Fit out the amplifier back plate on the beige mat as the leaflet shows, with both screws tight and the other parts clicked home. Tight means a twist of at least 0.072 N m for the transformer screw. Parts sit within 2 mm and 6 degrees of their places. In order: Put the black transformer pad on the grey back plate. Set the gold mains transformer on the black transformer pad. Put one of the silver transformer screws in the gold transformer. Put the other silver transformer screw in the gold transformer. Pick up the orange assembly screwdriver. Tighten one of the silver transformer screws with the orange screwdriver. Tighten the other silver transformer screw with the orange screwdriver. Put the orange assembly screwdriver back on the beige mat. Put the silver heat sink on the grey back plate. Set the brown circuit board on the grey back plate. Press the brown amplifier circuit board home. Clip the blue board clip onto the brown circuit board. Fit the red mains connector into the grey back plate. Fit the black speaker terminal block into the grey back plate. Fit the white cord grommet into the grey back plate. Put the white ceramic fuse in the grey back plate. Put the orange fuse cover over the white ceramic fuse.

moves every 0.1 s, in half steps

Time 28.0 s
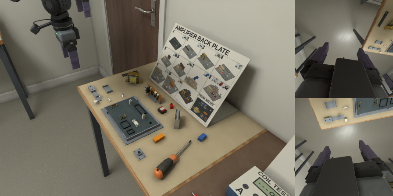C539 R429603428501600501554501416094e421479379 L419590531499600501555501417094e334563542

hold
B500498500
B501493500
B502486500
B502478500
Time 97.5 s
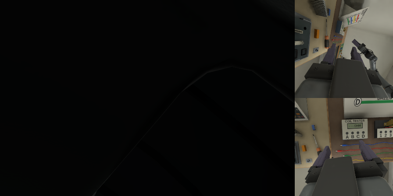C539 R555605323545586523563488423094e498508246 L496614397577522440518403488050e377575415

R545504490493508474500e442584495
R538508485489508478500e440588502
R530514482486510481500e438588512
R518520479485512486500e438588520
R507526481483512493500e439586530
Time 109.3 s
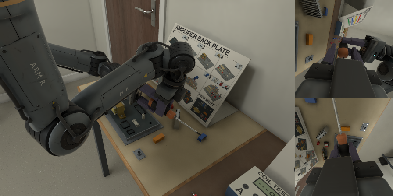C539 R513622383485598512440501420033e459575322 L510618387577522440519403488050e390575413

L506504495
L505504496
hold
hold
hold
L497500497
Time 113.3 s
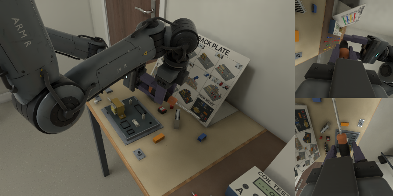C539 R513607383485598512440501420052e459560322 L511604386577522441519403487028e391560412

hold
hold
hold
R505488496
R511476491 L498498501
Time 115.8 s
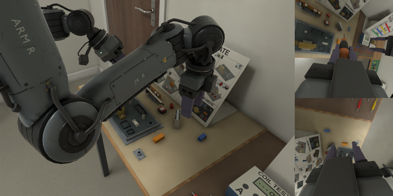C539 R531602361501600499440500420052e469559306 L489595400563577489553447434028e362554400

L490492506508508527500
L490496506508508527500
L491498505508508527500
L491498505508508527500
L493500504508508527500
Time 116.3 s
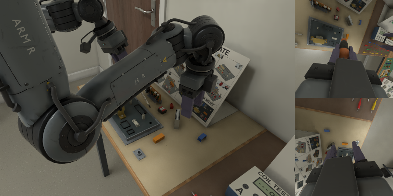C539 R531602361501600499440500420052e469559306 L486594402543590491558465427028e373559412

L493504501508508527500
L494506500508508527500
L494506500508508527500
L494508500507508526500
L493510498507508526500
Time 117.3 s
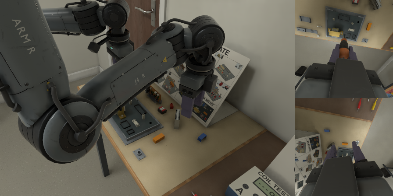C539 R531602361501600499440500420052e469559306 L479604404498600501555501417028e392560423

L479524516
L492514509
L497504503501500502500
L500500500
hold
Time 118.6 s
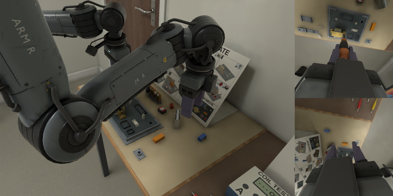C539 R531602361501600499440500420052e469559306 L477607406498600501555502417028e388560423

hold
hold
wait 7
L501498502
hold
L500496500
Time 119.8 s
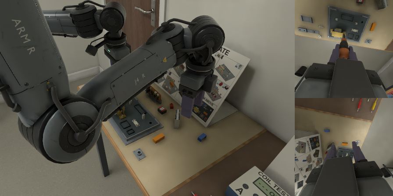C539 R531602361501600499440500420052e469559306 L477606406498600501555502417028e388560423

L500498500
hold
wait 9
L500500500
L500502500
L500504500
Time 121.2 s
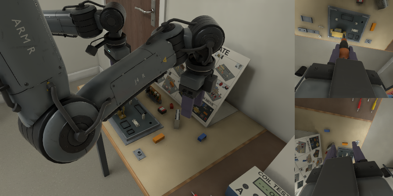C539 R531602361501600499440500420052e469559306 L477607406498600501555502417028e388560423

L500504500
hold
L500502500
L500502500
L500504500
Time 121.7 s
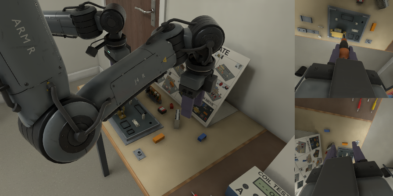C539 R531602361501600499440500420052e469559306 L477608406498600501555502417028e388560423

hold
L500502500
L500502500
L500504500
L500504500
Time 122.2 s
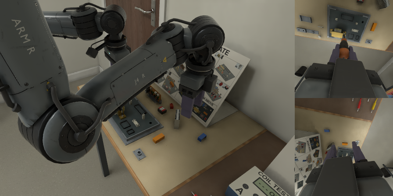C539 R531602361501600499440500420052e469559306 L476608406498600501555502417028e388560423

hold
L501502502
L500500500500500500500
hold
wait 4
L500502500
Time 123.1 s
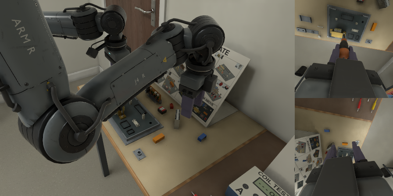C539 R531602361501600499440500420052e469559306 L476609406497600501555502417028e388560422

hold
L500504500
hold
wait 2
L497502500
hold
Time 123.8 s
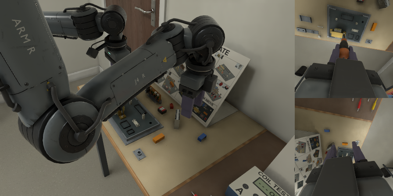C539 R531602361501600499440500420052e469559306 L477609406497600501555502417028e388560422

hold
L500504500
hold
hold
L500504500
L501502502
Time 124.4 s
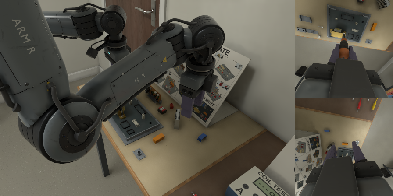C539 R531602361501600499440500420052e469559306 L476609406498600501555502417028e388560422

hold
hold
L500504500
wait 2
L499502498
L498502501
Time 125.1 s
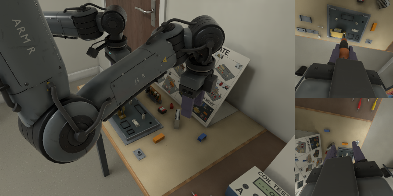C539 R531602361501600499440500420052e469559306 L477609406497600501555502417028e388560422

hold
hold
L498504501
hold
L500504500
hold
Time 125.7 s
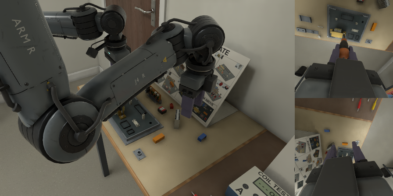C539 R531602361501600499440500420052e469559306 L476609406498600501555502417028e388560422

L500502500
hold
hold
L502504499
hold
L500502500
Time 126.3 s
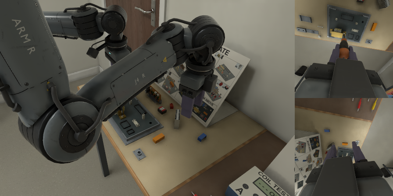C539 R531602361501600499440500420052e469559306 L477609406497600501555502417028e388560422

hold
hold
L500504500
hold
hold
L500502500
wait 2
L500498500
L497498500502500496500
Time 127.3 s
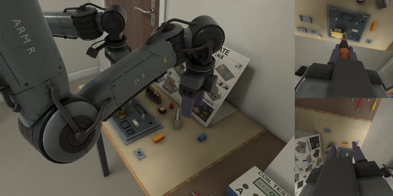C539 R531602361501600499440500420052e469559306 L477608406498600501555502417028e388561422

L496496498502500493500
L494494500501500492500
hold
L497498500500500497500
hold
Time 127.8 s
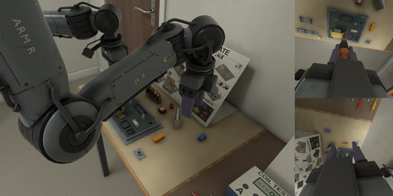C539 R531602361501600499440500420052e469559306 L475608406503600502555500417028e385560424

hold
hold
hold
hold
hold
hold
hold
L500500500
hold
hold
L498498501
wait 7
L499500498
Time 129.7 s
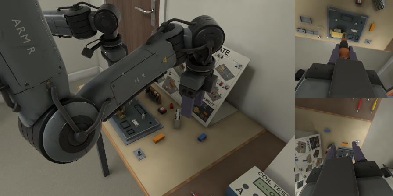C539 R531602361501600499440500420052e469559306 L475607406503600502555500417028e384560424

hold
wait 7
L499500498
L499502498
L500504500
L500506500
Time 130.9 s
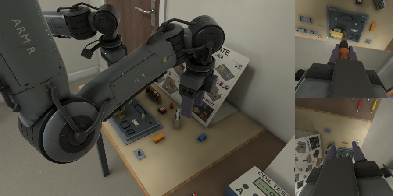C539 R531602361501600499440500420052e469559306 L475608406503600502555500417028e384560424

L500504500
L501506502
hold
L498504501
L499500498
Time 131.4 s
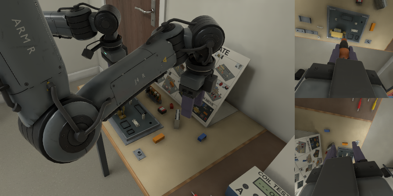C539 R531602361501600499440500420052e469559306 L475608406503600501555500416028e384560424

L500500500500500500500
R500498500
hold
hold
hold
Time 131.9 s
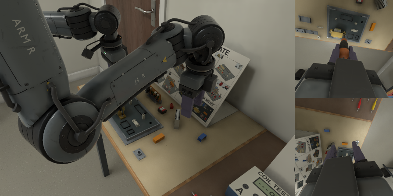C539 R531602361501600499440500420052e469559306 L475608406503600501555500416028e384560424

hold
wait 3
L500500500
L500502500
L500504500
hold
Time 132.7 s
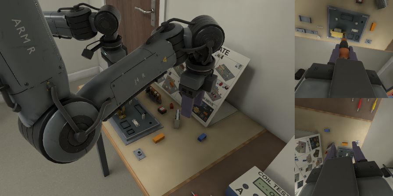C539 R531602361501600499440500420052e469559306 L475608406502600501555500417028e384560424

L502502499500504500500
L502504499500510500500
L500504500499514498500
L500502500499516498500
L500500500500494500500
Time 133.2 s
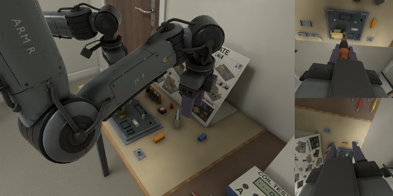C539 R531602361501600499440500420052e469559306 L475609406502600501547500412028e384560423

hold
hold
hold
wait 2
L500502500
hold
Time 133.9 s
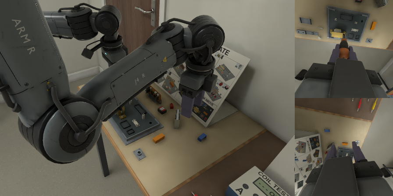C539 R531602361501600499440500420052e469559306 L475609406502600501552500415028e384560423

L500504500
hold
hold
hold
hold
hold
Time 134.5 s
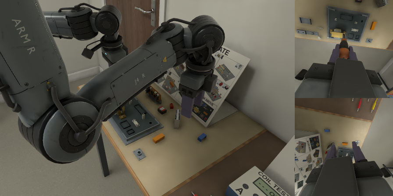C539 R531602361501600499440500420052e469559306 L475609406501600501552500415028e384560423

hold
hold
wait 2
L497506500
hold
L499508498
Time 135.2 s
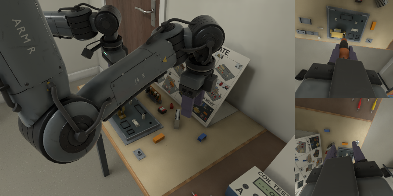C539 R531602361501600499440500420052e469559306 L475609406502600501552500415028e384560423

L500508497501508502500
L499508498500524500500
L496508501499532498500
L496506498499534498500
L499508498498536501500
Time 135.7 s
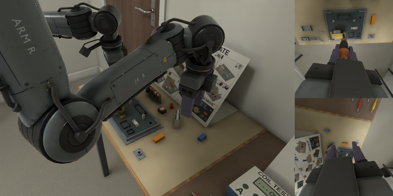C539 R531602361501600499440500420052e469559306 L474609406502600501533500406028e383560422

L499508498498538501500
L497506497498536501500
L496506498497536500500
L497508500496536501500
L497508497497536503500
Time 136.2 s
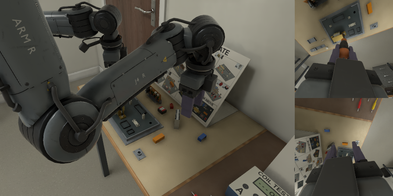C539 R531602362501600500440500420052e469559306 L474609406503600501499501400028e383560419

L497508497497536503500
L497508497497536503500
L496508495497536503500
L495508497497536503500
L495508497497536503500
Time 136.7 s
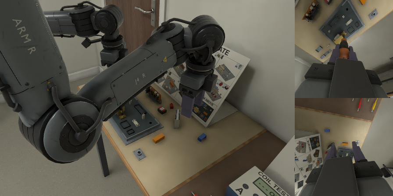C539 R531602361501600500440500420052e469559306 L474609407502600500469501405028e383560417

L496508498495536504500
L499498498500486500500
hold
hold
hold
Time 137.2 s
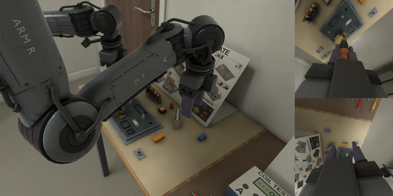C539 R531602361501600499440500420052e469559306 L474609406503600500465502406028e383560417

hold
L500498500
L500496500
L500492500
L500492500
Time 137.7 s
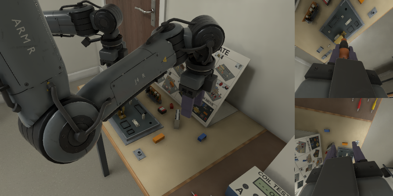C539 R531602361501600499440500420052e469559306 L474608406503600500465501406028e383560417

L500494500
L500496500
L507496499501500504500
L511496498502500509500
hold
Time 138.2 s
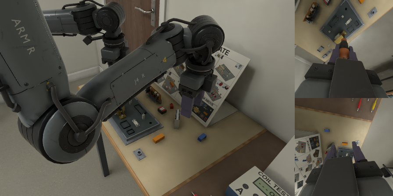C539 R531602361501600499440500420052e469559306 L475607406500600501465501406028e386560416

hold
hold
hold
L502500499500462500500
L502500499500422500500
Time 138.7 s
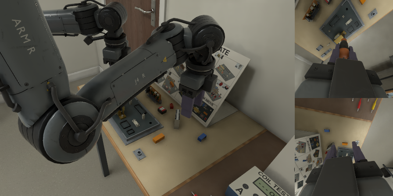C539 R531602361501600499440500420052e469559306 L476606406499600501477501403028e387561417

L501500502500410500500
L501500502500410500500
L500498500501412502500
L499498498501412502500
L499498498502410499500
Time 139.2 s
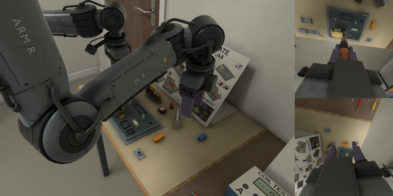C539 R531602361501600499440500420052e469559306 L477606406498600500559502419028e388560422

L500500503500410500500
L500500500500412500500
L502498499500412500500
L500498500501410502500
L500500500501410502500
